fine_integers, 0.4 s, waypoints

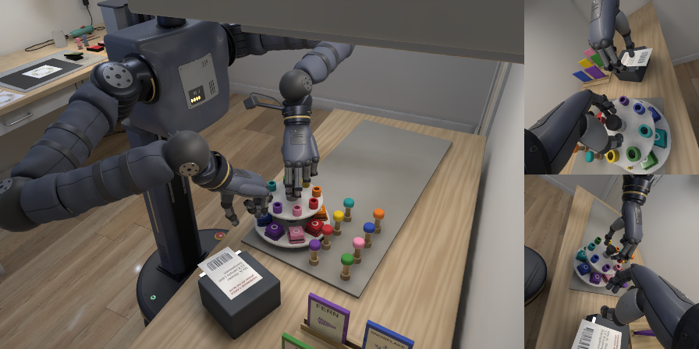R 443 -245 948, 0 0 -100, 37 93 0, 32, tips 15 23 124, 24 70 125, 7 71 125, -10 40 66, -21 39 59. L 458 -90 933, -1 0 -100, -59 81 0, 40, tips 15 -19 124, 24 -74 125, 6 -75 125, -10 -40 66, -21 -39 59. Base. Camera 839 -716 1479, -49 66 -58, 82 57 -4
44340,-24498,94849,5921,30852,-17,3213,1523,2322,12443,2387,7011,12548,655,7058,12487,-992,3993,6612,-2097,3875,5938,45839,-9014,93271,9683,-29839,-54,4047,1496,-1906,12403,2357,-7398,12508,586,-7509,12516,-1027,-4021,6590,-2142,-3912,5916,0,0,0

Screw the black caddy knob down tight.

44357,-24536,94854,5919,30844,-16,3226,1516,2276,12459,2390,7017,12546,658,7134,12564,-996,3984,6611,-2076,3872,5935,45903,-9148,93335,19575,-24549,10,4093,1511,-1904,12405,2356,-7403,12506,584,-7500,12516,-1030,-4032,6531,-2134,-3887,5944,2,-3,3
